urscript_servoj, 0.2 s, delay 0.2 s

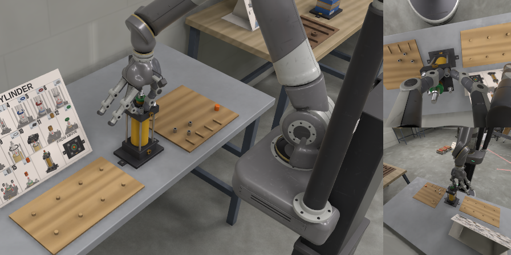R joints -13 24 -7 110 -11 53 -87, 558 64 220, 0 -1 -100, 21 98 -1, 12, tips 0 -19 176, 30 125 157, 0 16 178, -30 124 157. Torso joints 830. Base. Camera -253 967 1101, 44 -65 -62, -78 -62 10
servoj([-0.2286, 0.4252, -0.1156, 1.9283, -0.1873, 0.9240, -1.5195])
rq_move(235)
set_thumb([0.000, -0.019, 0.176])
set_index([0.030, 0.125, 0.157])
set_middle([0.000, 0.016, 0.178])
set_ring([-0.030, 0.124, 0.157])
set_torso([0.830])
set_base([0.000, 0.000, 0.0000])

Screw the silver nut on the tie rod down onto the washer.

servoj([-0.3994, 0.4454, -0.3236, 1.9222, -0.0640, 0.9437, -0.7596])
rq_move(255)
set_thumb([0.000, -0.005, 0.170])
set_index([0.030, 0.117, 0.164])
set_middle([0.000, -0.005, 0.169])
set_ring([-0.030, 0.116, 0.164])
